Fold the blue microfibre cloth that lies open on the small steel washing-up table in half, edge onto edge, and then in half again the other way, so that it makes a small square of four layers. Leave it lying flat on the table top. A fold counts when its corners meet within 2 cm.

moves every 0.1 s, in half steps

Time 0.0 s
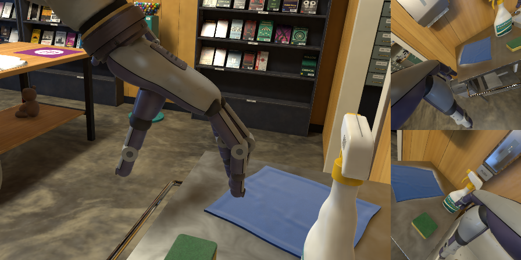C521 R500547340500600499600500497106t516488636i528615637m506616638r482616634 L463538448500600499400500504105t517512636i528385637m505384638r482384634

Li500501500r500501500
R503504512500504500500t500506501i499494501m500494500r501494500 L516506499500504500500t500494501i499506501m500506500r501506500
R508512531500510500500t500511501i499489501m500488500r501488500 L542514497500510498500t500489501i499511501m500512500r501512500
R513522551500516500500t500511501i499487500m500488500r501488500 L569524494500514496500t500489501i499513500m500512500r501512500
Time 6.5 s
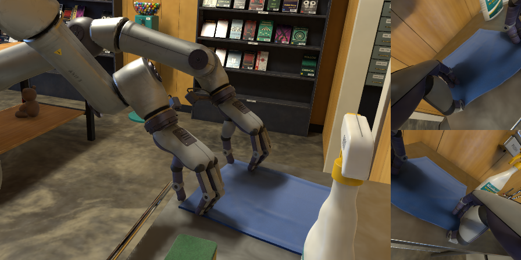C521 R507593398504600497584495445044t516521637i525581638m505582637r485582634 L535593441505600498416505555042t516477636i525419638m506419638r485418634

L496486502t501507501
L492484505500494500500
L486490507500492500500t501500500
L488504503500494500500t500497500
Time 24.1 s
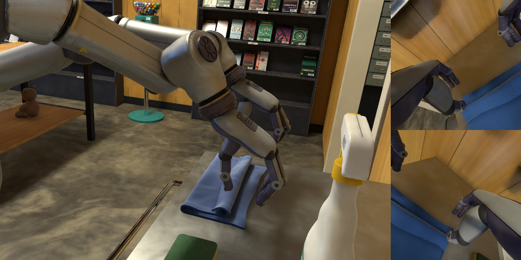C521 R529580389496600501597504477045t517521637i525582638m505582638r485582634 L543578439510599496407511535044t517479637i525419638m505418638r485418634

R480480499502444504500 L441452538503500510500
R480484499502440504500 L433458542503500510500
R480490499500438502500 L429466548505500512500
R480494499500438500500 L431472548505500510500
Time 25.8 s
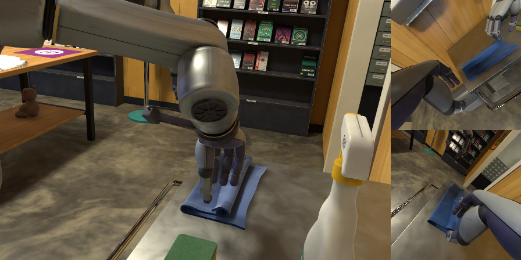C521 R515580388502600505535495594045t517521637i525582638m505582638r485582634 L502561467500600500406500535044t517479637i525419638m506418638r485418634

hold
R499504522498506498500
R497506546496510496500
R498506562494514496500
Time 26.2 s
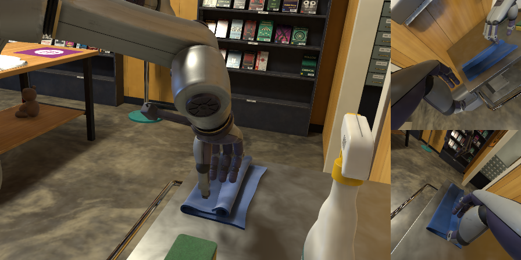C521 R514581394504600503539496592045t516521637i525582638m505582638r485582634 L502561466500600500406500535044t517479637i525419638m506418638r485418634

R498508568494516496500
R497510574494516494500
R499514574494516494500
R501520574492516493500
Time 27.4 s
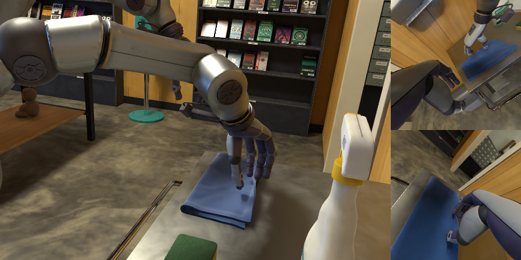C521 R536588414513599490558500582045t516521637i525582638m505582638r485582634 L502561466500600500406500535044t517479637i525419638m506418638r485418634

R554492469497498492500
R519478461502492500500
R479470455507488508500
R457468449511486511500
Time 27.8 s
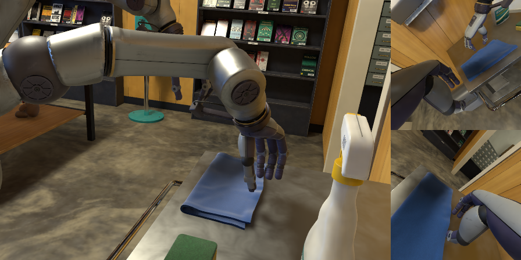C521 R539584406513599493554499584045t516521637i525582638m506582638r485582634 L502561466500600500406500535044t517479637i525419638m505418638r485418634

R447476454509486509500
R441482454507486508500
R439488454507484508500
R441494454507484508500
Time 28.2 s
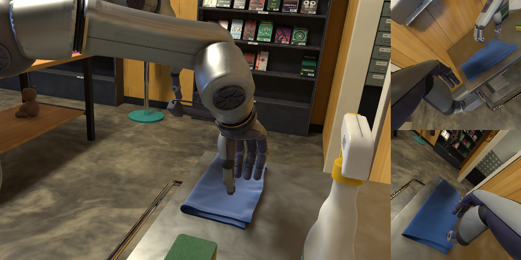C521 R526581396507600500544497590045t516521637i525582638m505582638r485582634 L502561466500600500406500535044t517479637i525419638m506418638r485418634

R443496456505486508500
R450500463505488508500
R462502471504490506500
R479502483502494504500
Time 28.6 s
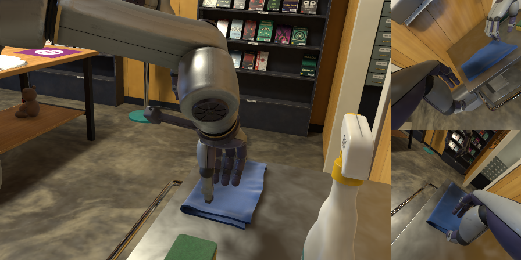C521 R515580389503600504536495593045t516521637i525582638m506582638r485582634 L502561466500600500406500535044t517479637i525419638m506418638r485418634

R492500493
hold
hold
R506514506
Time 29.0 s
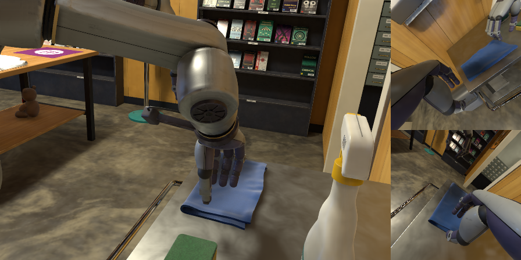C521 R514581388502600505535495594045t516521637i525582638m505582638r485582634 L502561466500600500406500535044t517479637i525419638m506418638r485418634

R511530513500498500500
R511540515
R509542511500498500500
R506536506
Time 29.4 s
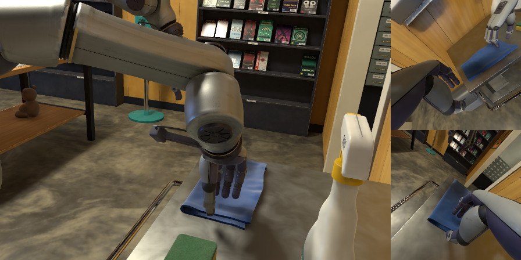C521 R517589391501600505533495594045t516521637i525582638m505582638r485582634 L502561466500600500406500535044t517479637i525419638m505418638r485418634

R504526502
R502518500
R500512500
R500506500
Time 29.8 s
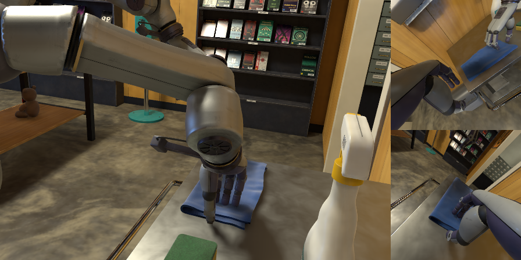C521 R517593391501600505533495594045t516521637i525582638m505582638r485582634 L502561466500600500406500535044t517479637i525419638m505418638r485418634

hold
Rm500499500
hold
Rt500503500i500497500m500497500r500497500
Rt500505500i500495500m500495500r500495500
R500504500r500495500
Rt500504500i500495500m500495500r500495500
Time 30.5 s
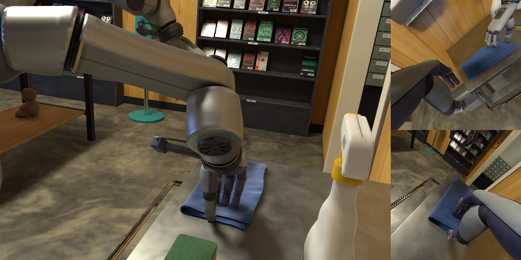C521 R517593391502600505533495594037t517525637i525578638m505578638r486578634 L502561466500600500406500535044t517479637i525419638m506418638r485418634

Rt500504500i500495500m500495500r500495500
Ri500495500r500495500
Rt500504500i500495500m500495500r500495500
Rt500504500i500495500m500495500r500495500
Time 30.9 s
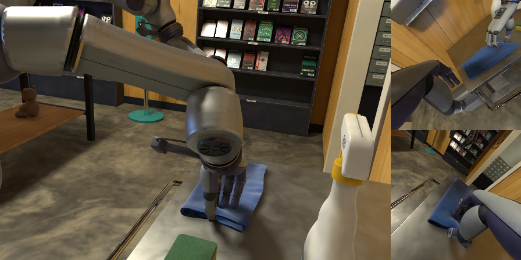C521 R517593391502600505534495594028t517528637i524572638m505573638r486572634 L502561466500600500406500535044t517479637i525419638m505418638r485418634

Rt500504500i500495500r500495500
Rt500504500i499495500m500496500r500495500
Rt500504500i499495500m500496500r500495500
Rt500505500i499494500m500496500r500495500
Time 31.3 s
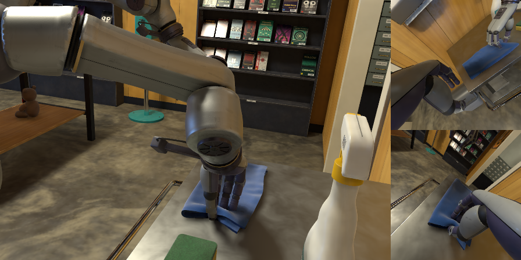C521 R517593391502600505534495594018t517533637i524567638m505568637r487566634 L502561466500600500406500535044t517479637i525419638m506418638r485418634

Rt500505500i499494500m500496501r500495500
Rt500505500i499494500m500496501r500494500
Rt500505500i499493500m500496501r501494500
Rt499506500i499492499m500495500r501494500
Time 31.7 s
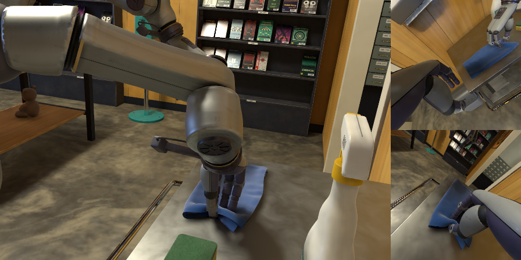C521 R517593391502600505534495594010t517536637i523562639m505563638r487560634 L502561466500600500406500535044t517479637i525419638m505418638r485418634

Rt499507499i499491498m500494499r501494500
Rt499503499i500496498m500493499r500495500
hold
R498494500t500507498i500495498m500499499
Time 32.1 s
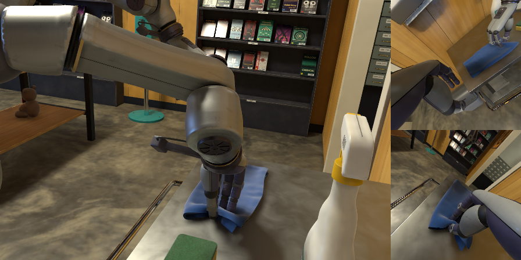C521 R517592391502600505534495594008t517535638i523560639m506559639r488554634 L502561466500600500406500535044t517479637i525419638m506418638r485418634

R500480500t501519495i499489497m500496498
R502462504t503531489i499482494m500493496
R503450508498500500500t504538484i498478490m500489494
R503444514496500502500i498477490
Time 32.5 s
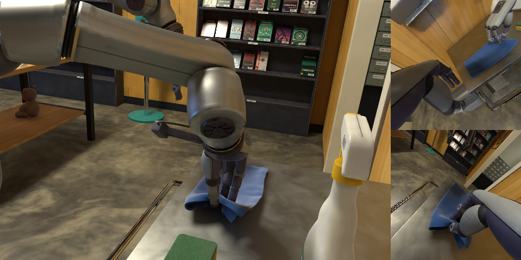C521 R517585392501600504534496594004t517538638i523558639m506559638r488553634 L502561466500600500406500535044t517479637i525419638m505418638r485418634

R505444516494500502500
R505452518494500502500
R505462516496500502500i498477490m500489495
R503480510t504537483
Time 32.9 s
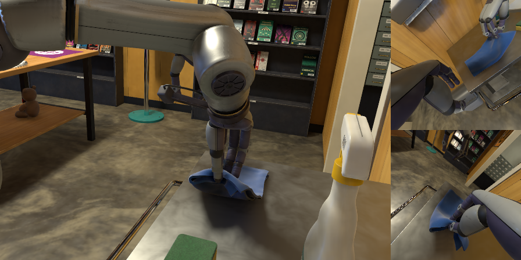C521 R518575395500600500534500594004t517539638i523558639m505559638r488553634 L502561466500600500406500535044t517479637i525419638m506418638r485418634

hold
Rm500489494
Ri498477490
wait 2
Rt504538483
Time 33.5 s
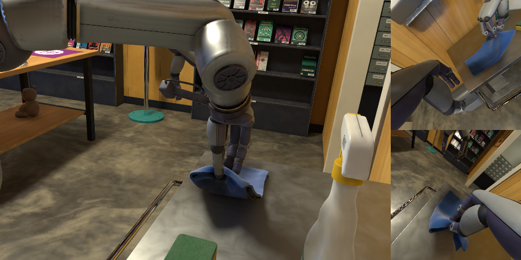C521 R518574396500600500534500594003t517538638i523557639m505559638r488553634 L502561466500600500406500535044t517479637i525419638m506418638r485418634

R502494506498500500500
R507478516498500498500
R512466533498500494500
R517460551497502492500
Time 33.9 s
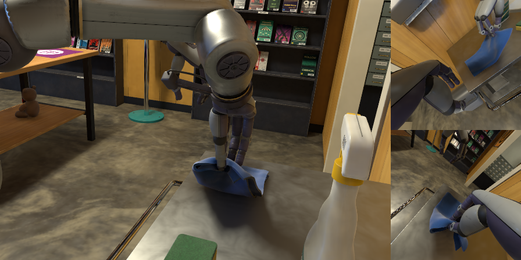C521 R520571398501600500534500594003t517538638i523557639m506559638r488553634 L502561466500600500406500535044t517479637i525419638m505418638r485418634

R520466565497502490500
R523482572495502488500
R525502572495502486500
R524524570497502488500
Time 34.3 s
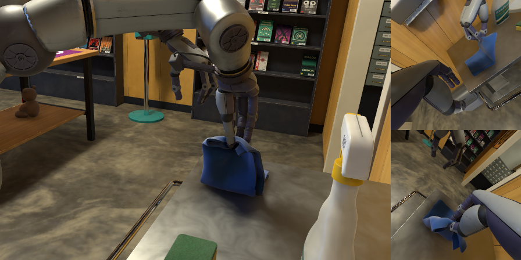C521 R525566414510599496535500594003t517538638i523557639m505559638r488553634 L502561467500600500406500535044t517479637i525419638m506418638r485418634

R522540562497504490500
R519554551497502490500
R513560541499502492500
R510558529
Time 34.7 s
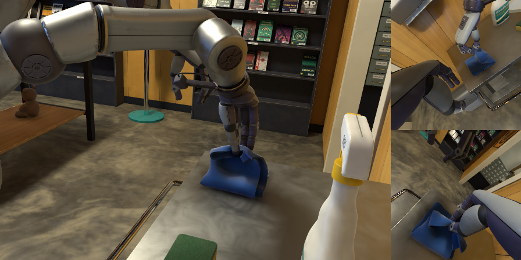C521 R530577425517598493537500593003t517538638i523557639m506559638r488553634 L502561466500600500406500535044t517479637i525419638m506418638r485418634

R507546516500500498500
R505532508
R502522504
hold
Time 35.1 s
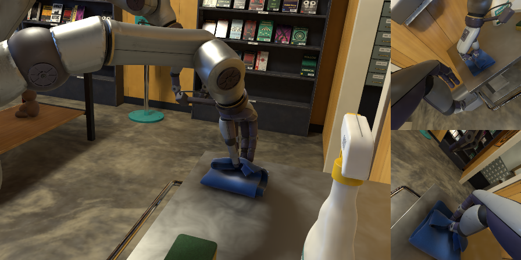C521 R531585428517598493537500593003t517538638i523557639m505559638r488553634 L502561466500600500406500535044t517479637i525419638m505418638r485418634

hold
hold
hold
hold
R499478492
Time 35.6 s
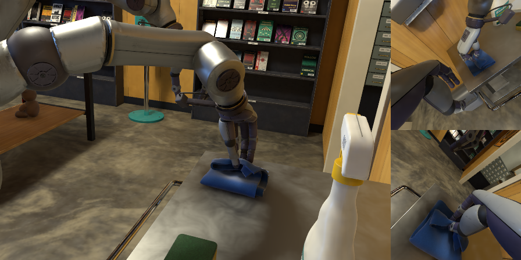C521 R530584428517598493537500593003t517538638i523557639m506559638r488553634 L502561466500600500406500535044t517479637i525419638m506418638r485418634

R493454482
R488440465502498504500
R483436449503498510500
R478448430505496514500
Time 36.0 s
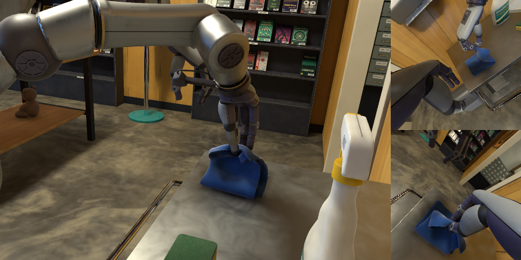C521 R528573421514599495536500593003t517538638i523557639m505559638r488553634 L502561466500600500406500535044t517479637i525419638m505418638r485418634

R475466422505496516500
R479488426505496516500
R483498449505496514500
R495490488500498504500m500489494
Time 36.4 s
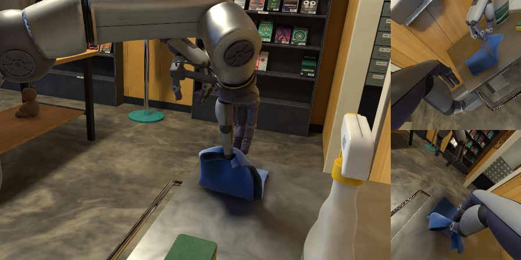C521 R523569406503600499534500594003t517538638i523557639m506558638r488553634 L502561466500600500406500535044t517479637i525419638m505418638r485418634

R506482528497502492500
R514490559495504486500
R521510572493504486500
R522540570495504490500
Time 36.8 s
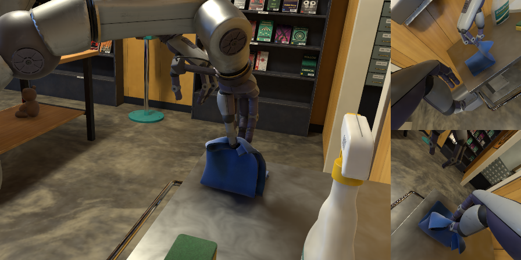C521 R527568419512599495536501593003t517538638i523557639m505559638r488553634 L502561466500600500406500535044t517479637i525419638m506418638r485418634

R519562553
R514566535500502498500
R509558523
R503544512500500498500 L500500500
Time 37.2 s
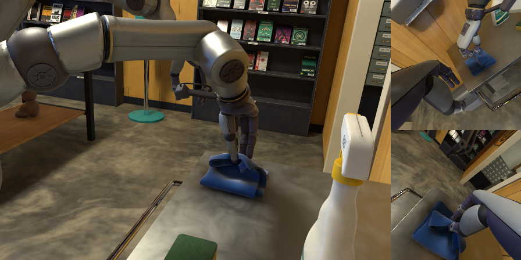C521 R529582425513599494537501593003t517538638i523557639m505559638r488553634 L502561466500600500406500535044t517479637i525419638m506418638r485418634

R501532508500500498500
R502514502
R502504500
hold
hold
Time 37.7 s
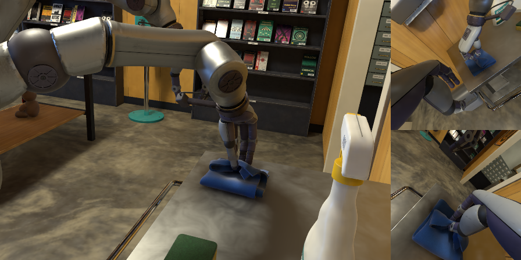C521 R530585426514599494537500593003t517538638i523557639m505559638r488553634 L502561467500600500406500535044t517479637i525419638m505418638r485418634

hold
Rt503531487i499483493m500493496r500504500
Rt501510495i500501498m500506498r499515501
Rt500490499i502517500m500514500r498527502
Rt500485499i502518500m500519500r498518500
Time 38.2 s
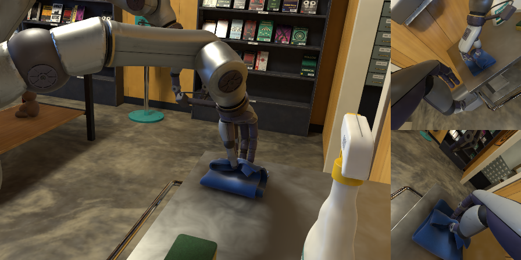C521 R530585426514599494537500593014t517537636i524566639m505568638r486572636 L502561466500600500406500535044t517479637i525419638m505418638r485418634

Rt500481500i502519498m500517500
Rt500489500i501510499m500509500r500505498
Rt500497500i500504499
Rm500499500
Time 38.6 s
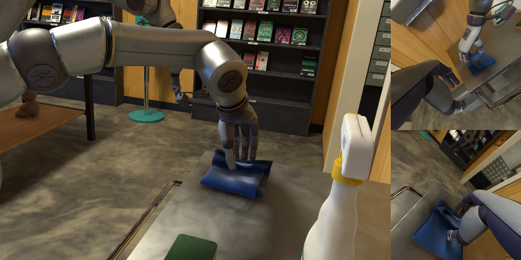C521 R530585426514599494537500593042t517522637i525580638m505580638r486580634 L502561466500600500406500535044t517479637i525419638m505418638r485418634

R500500500500500498500i500499500
R500498502498500496500
R502498506498500494500
R503500514497500492500
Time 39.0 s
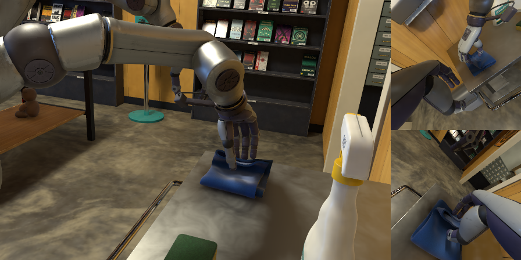C521 R530584427518598493537500593040t517523637i525579638m506579638r486580634 L502561466500600500406500535044t517479637i525419638m506418638r485418634

R507498522497500490500
R508494529497500490500
R512492533495500490500
R514486537495500488500
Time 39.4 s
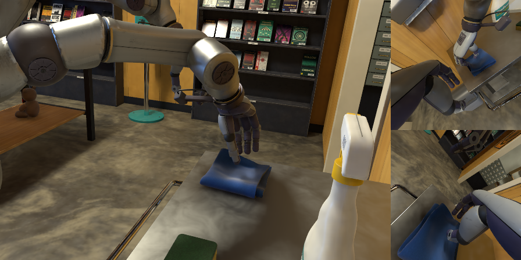C521 R533583434525596489537500593040t517523637i525579638m506579638r486580634 L502561466500600500406500535044t517479637i525419638m506418638r485418634

R512478535497500488500
R508466529497500490500
R497472512498500500500
R481484491503500510500
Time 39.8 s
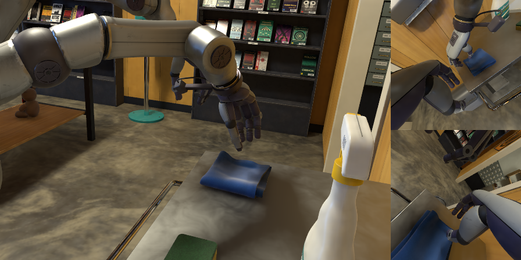C521 R533577438528595488537501593040t517523637i525579638m505579638r486580634 L502561467500600500406500535044t517479637i525419638m505418638r485418634

R470504474509500521500
R462520467510500525500
R466538470510500525500
R472550474509500523500
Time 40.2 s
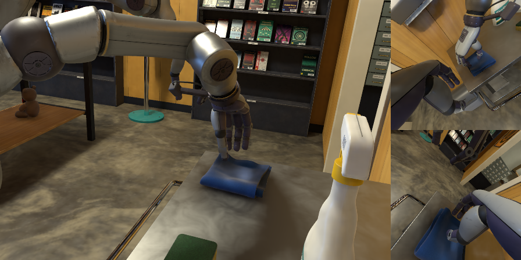C521 R525583432512599495537500593040t517523637i525579638m505579638r486580634 L502561467500600500406500535044t517479637i525419638m506418638r485418634

R483550485509500523500
R492538493507500520500
R500522496505500512500
hold
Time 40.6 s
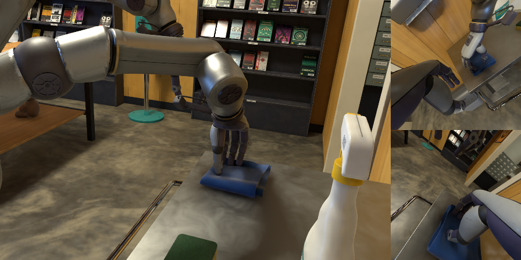C521 R523590430501600500537500593040t517523637i525579638m506579638r486580634 L502561467500600500406500535044t517479637i525419638m505418638r485418634

R500502500500500502500
hold
hold
R496482498t500499500i500502500m500502500r500501500
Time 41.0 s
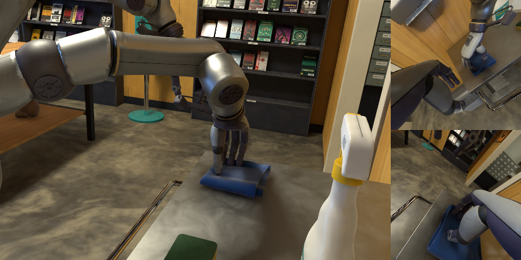C521 R523590430500600500537500593040t517523637i525579638m506579638r486580634 L502561466500600500406500535044t517479637i525419638m506418638r485418634

R492460497500502500500t500492500i501508500m500509500r499507500
R478440493500508500500t500487500i501513500m500514500r499512500
R461432487500514500500t500485500i501515500m500515500r499514500
R445430480500520500500i501510500m500509500r499510500
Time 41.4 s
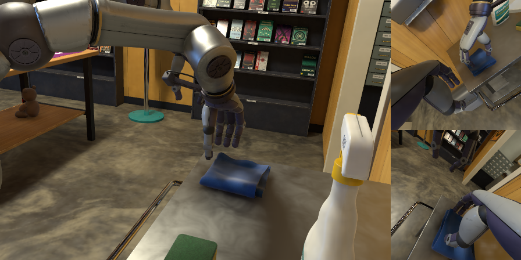C521 R517576428500600500544500590067t516510637i526593638m505594638r484593634 L502561467500600500406500535044t517479637i525419638m505418638r485418634

R435440476500522500500
R429448475500524500500
R426456473500526500500r500501500
R422462473498526500500
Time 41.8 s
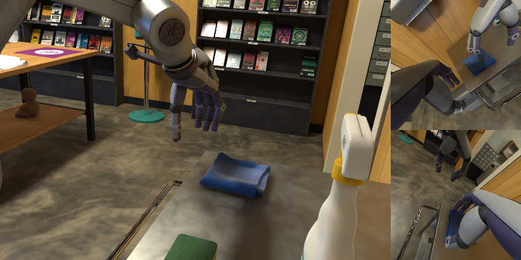C521 R501565423500600501560499580073t516507637i527596638m505596638r484596634 L502561466500600500406500535044t517479637i525419638m505418638r485418634

R420466471498526502500
R418470471500528502500
R422474471500528502500
R433480478498522500500
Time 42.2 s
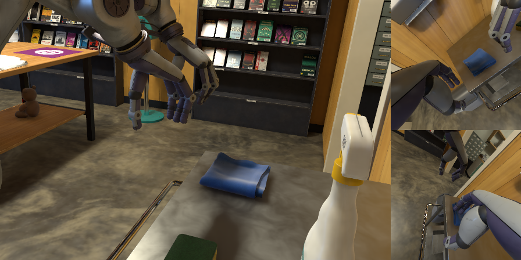C521 R484559417500600500575500566073t516507637i527596638m506596638r484596634 L502561466500600500406500535044t517479637i525419638m505418638r485418634

R453488485498516500500
R476494492500508502500
hold
hold
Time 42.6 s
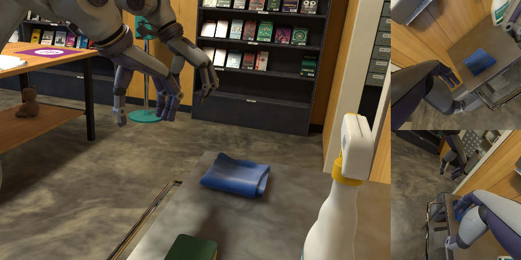C521 R479557416500600500578500562073t516507637i527596638m505596638r484596634 L502561467500600500406500535044t517479637i525419638m506418638r485418634

R500500500
hold
hold
hold
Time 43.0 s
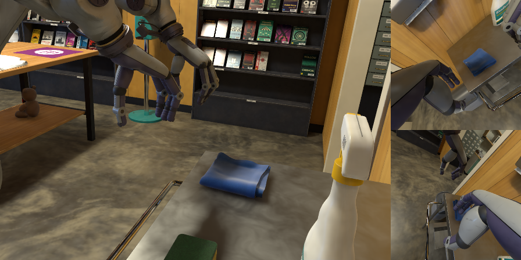C521 R479557416500600500578500562073t516507637i527596638m505596638r484596634 L502561466500600500406500535044t517479637i525419638m506418638r485418634

hold
hold
hold
hold
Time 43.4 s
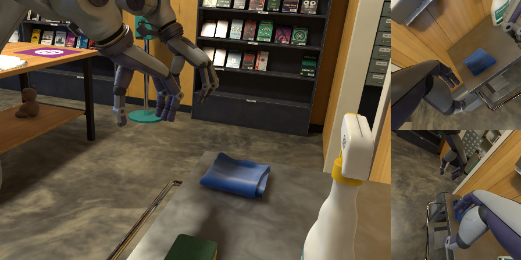C521 R479557416500600500578500562073t516507637i527596638m505596638r484596634 L502561466500600500406500535044t517479637i525419638m506418638r485418634

done
